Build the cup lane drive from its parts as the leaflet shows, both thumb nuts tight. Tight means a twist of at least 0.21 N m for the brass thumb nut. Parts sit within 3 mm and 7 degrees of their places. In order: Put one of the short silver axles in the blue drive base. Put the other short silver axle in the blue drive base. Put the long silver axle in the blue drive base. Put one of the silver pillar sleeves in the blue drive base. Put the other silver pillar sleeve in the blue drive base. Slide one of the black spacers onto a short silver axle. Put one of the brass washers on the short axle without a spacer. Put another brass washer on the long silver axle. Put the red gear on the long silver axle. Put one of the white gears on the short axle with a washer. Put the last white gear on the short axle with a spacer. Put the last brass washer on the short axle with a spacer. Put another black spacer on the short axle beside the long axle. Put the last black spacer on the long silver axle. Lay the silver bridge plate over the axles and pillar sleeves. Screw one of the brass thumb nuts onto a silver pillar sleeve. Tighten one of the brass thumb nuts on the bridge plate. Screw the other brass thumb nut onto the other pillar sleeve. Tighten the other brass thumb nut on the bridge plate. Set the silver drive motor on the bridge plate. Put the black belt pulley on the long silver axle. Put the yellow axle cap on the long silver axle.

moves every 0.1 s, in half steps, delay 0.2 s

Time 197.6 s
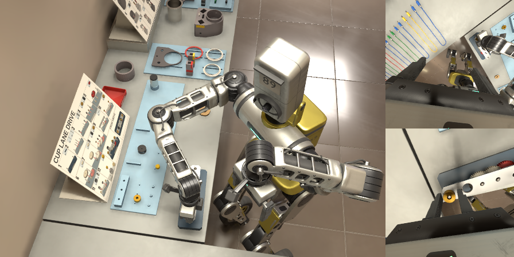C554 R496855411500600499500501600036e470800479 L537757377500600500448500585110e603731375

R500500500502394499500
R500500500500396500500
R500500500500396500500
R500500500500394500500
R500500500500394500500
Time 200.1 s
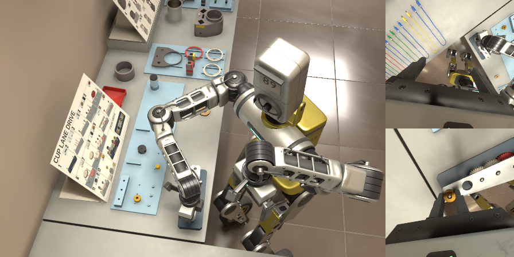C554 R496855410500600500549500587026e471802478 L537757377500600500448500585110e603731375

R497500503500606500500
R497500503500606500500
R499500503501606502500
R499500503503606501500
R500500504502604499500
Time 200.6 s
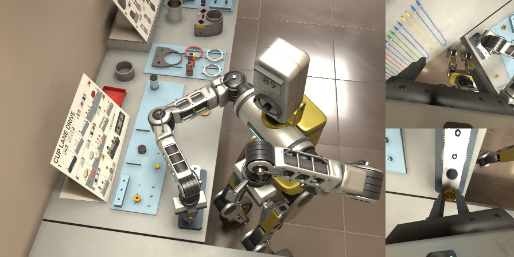C554 R496855410500600499599500515026e471803479 L537757377500600500448500585110e603731375

R500500504500604500500
R500500504502606499500
R500500504502606499500
R502500504502604499500
R502500504502604499500
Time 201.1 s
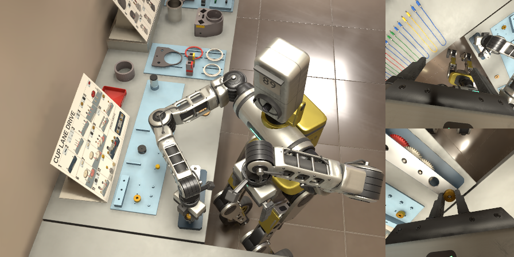C554 R495855410499600500557500418026e471806478 L537757377500600500448500585110e603731375

R502500504500606500500
R501500502500606500500
R501500502501604497500
R501500502499604498500e506522499
R501500502500598500500
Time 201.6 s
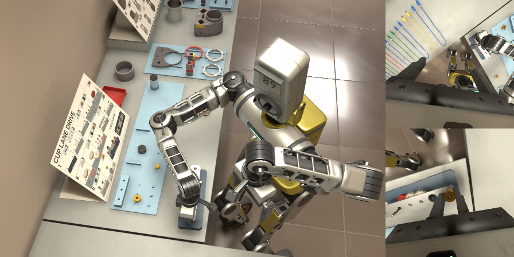C554 R495855411499600500471500404026e472809478 L537757377500600500448500585110e603731375

R501500502500562500500
hold
hold
hold
R500500500500494500510
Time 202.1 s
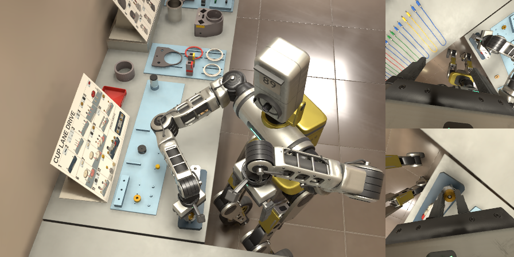C554 R495855411500600500423500436026e473812478 L537757377500600500448500585110e603730375

R500500500500482500500
R500500500500448500500
R500500500500416500500
R500500500500402500500
R500500500500398500500
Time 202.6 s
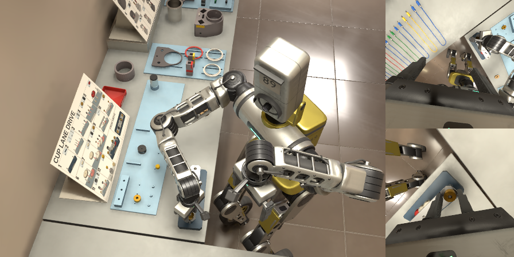C554 R495855411500600500445500417036e473812478 L537757377500600500448500585110e603730375

R500500500500398500500
R500500500500398500500
R500500500500398500500
R500500500500398500500
R500500500500398500500
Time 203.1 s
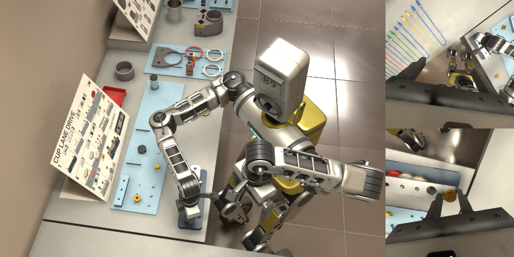C554 R496856411500600501538501407036e472808478 L537757377500600500448500585110e603730375

R500500500500398500500
R500500500500398500500
R500500500500398500500
R500500500500398500500
R500500500499398498500
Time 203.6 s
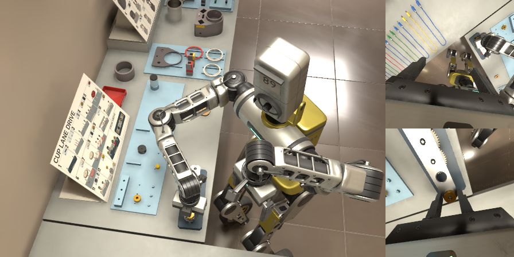C554 R496856411499600500599501489036e471804478 L537757377500600500448500585110e603730375

R500500500499398498500
R500500500500400500500
R500500500500400500500
R500500500500398500500
R500500500500398500500
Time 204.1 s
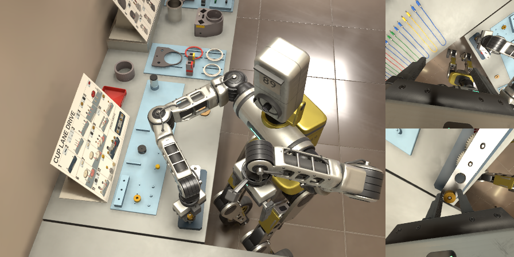C554 R496856411500600500572500569036e471802479 L537757377500600500448500585110e603730375

R500500500500398500500
R499500498500398500500
R500500500500398500500
R500498500500398500500
R500498500500398500500
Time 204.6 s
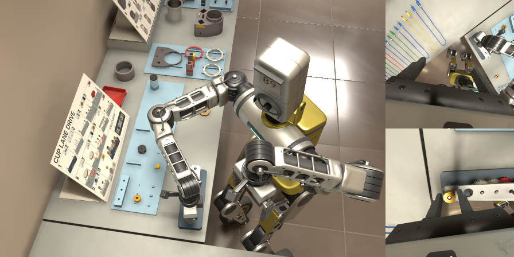C554 R496856411500600500483500598036e470800479 L537757377500600500448500585110e603730375

R500500500500398500500
R500502500500398500500
R500500500500398500500
R500500500500406500500
R500500500500442500500
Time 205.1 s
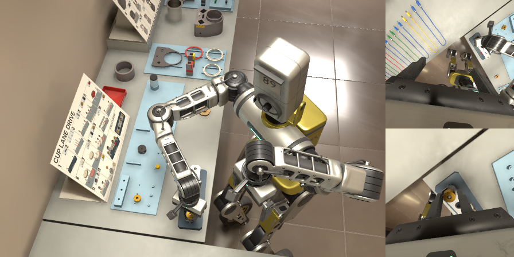C554 R496855411500600500405500531036e470799478 L537757377500600500448500585110e603730375

R500500500500480500500
hold
hold
R500500500500506500464
R500500500500518500500
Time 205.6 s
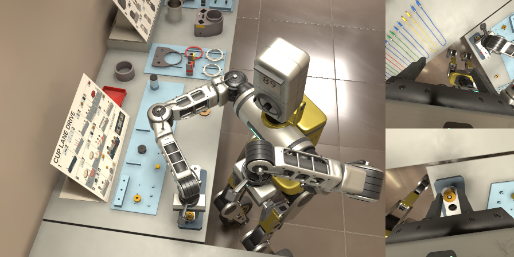C554 R496856411500600500400500506036e470798478 L537757377500600500448500585110e603730375

R500500500500550500500
R500500500500582500500
R500500500500596500500
R500500500500598500500
R498500501500598500500
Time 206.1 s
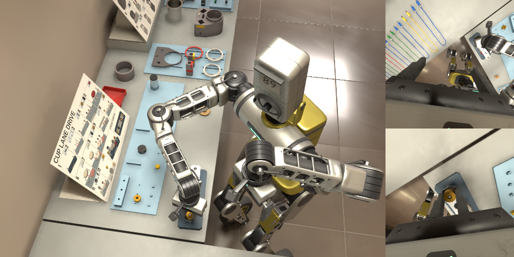C554 R496856411500600500418500557026e470799478 L537757377500600500448500585110e603730375

R498500501500596500500
R498500501500596500500
R498500501500598500500
R498500501500598500500
R498500501500598500500
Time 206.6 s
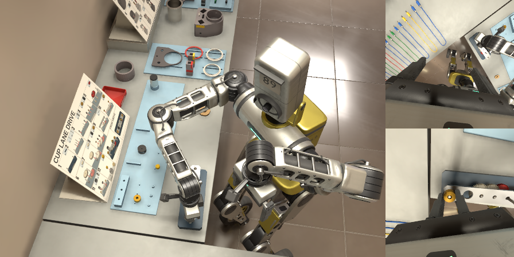C554 R496856411500600500488500599026e470800478 L537757377500600500448500585110e603730375

R498500501500598500500
R499500503500594500500
R499500503500574500500
R499500503500552500500
R499500503500542500500e501510502
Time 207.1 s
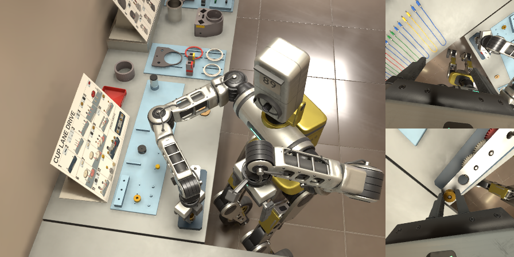C554 R496856410500600499570501571026e471801478 L537757377500600500448500585110e603730375

R499500503500540500500
R499500503500538500500
R499500503502538499500
R499500503502540499500
R499500503500540500500
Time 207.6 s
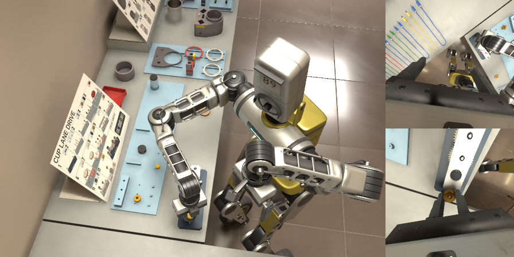C554 R496856410500600499592501538026e471803479 L537757377500600500448500585110e603730375

R499500503500540500500
R499500503502538499500
R500500504502528499500
R500500504500518500500
R500500504500514500500
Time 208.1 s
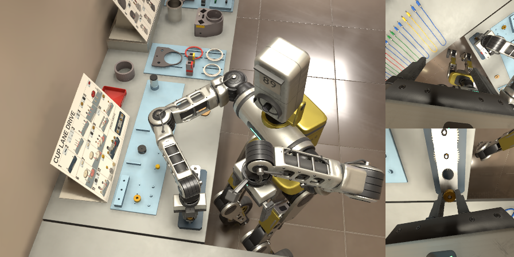C554 R496856410500600499600500501026e471804478 L537757377500600500448500585110e603730375

R500500504502514499500
R500500504502514499500
R500500504502514499500
R500500504502514499500
R500500504502514499500
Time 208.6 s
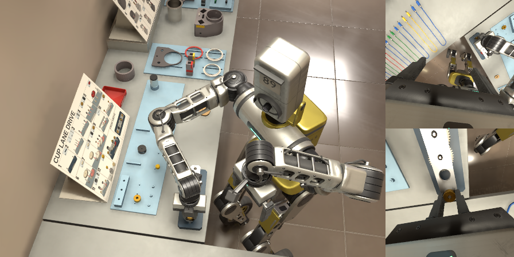C554 R496856410500600499599500488026e471804479 L537757377500600500448500585110e603730375

R500500504502514499500
R500500500500496500500
hold
hold
R500500500500498500500
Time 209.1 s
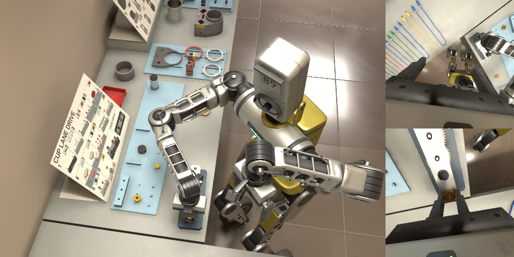C554 R496856410500600499599500484026e471804478 L537757377500600500448500585110e603730375

hold
R500500500500508500500
R500500500500524500500
R500500500500536500500
R500500500500540500500
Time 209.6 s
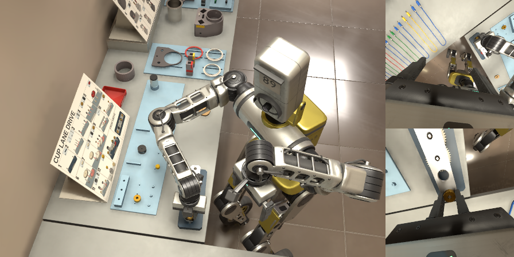C554 R496856410500600499598500481026e471804478 L537757377500600500448500585110e603730375

R500500500500542500500
R500500500500542500500
R500500500500542500500
R500500500499540498500
R500500500499532498500
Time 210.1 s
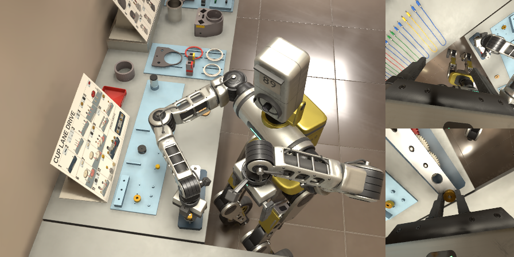C554 R495856410499600499585500448027e471805478 L537757377500600500448500585110e603730375

R500500500500516500500
hold
hold
R500500500500500500510
hold
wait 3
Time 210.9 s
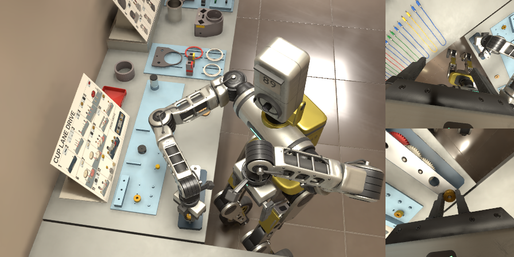C554 R495856410500600499574500433026e471806479 L537757377500600500448500585110e603730375

hold
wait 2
R500478500500500500504
R494458502500498500500
R468454516500488500500
R435460532500478500500
